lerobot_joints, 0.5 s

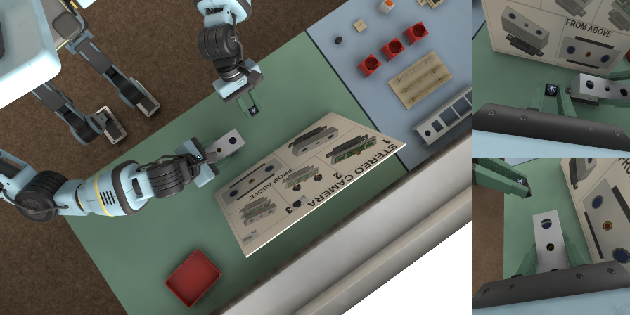R joints 101 -10 -63 62 -108 67 -23, 557 225 83, 6 65 -76, 99 -10 -1, 48. L joints 77 78 -44 128 54 -63 -134, 535 359 113, 69 -7 -72, -10 -100 0, 23. Torso joints 329. Base. Camera 650 206 992, -5 4 -100, 65 76 0
{"right_j1.pos": 101.2, "right_j2.pos": -10.4, "right_j3.pos": -62.9, "right_j4.pos": 61.7, "right_j5.pos": -108.5, "right_j6.pos": 67.2, "right_j7.pos": -22.9, "right_grip.pos": 43, "left_j1.pos": 77.2, "left_j2.pos": 77.5, "left_j3.pos": -44.2, "left_j4.pos": 127.6, "left_j5.pos": 53.8, "left_j6.pos": -63.5, "left_j7.pos": -133.8, "left_grip.pos": 21, "t1.pos": 329.3, "forward.pos": 0.0, "left.pos": 0.0, "turn_left.pos": 0.0}

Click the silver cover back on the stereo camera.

{"right_j1.pos": 99.8, "right_j2.pos": -10.1, "right_j3.pos": -63.6, "right_j4.pos": 61.5, "right_j5.pos": -108.9, "right_j6.pos": 66.0, "right_j7.pos": -23.8, "right_grip.pos": 34, "left_j1.pos": 77.2, "left_j2.pos": 77.5, "left_j3.pos": -44.2, "left_j4.pos": 127.5, "left_j5.pos": 53.8, "left_j6.pos": -63.5, "left_j7.pos": -133.9, "left_grip.pos": 0, "t1.pos": 329.3, "forward.pos": 0.1, "left.pos": 0.1, "turn_left.pos": 0.0}
